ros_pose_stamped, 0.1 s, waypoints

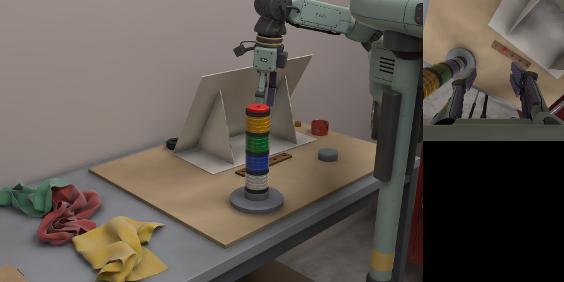R 534 146 218, 6 6 -100, 68 -73 0, 68. Base. Camera -564 902 613, 82 -45 -35, -49 -87 -2
pose: {position: {x: 0.5343, y: 0.1459, z: 0.2175}, orientation: {x: -0.930, y: -0.366, z: -0.039, w: 0.018}}
gripper: {position: 0.0685}
base: {forward: 0.0000, left: 0.0000, turn_left: 0.000}

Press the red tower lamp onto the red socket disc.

pose: {position: {x: 0.5790, y: 0.1336, z: 0.1277}, orientation: {x: -0.930, y: -0.367, z: -0.013, w: 0.003}}
base: {forward: 0.0003, left: -0.0001, turn_left: 0.000}
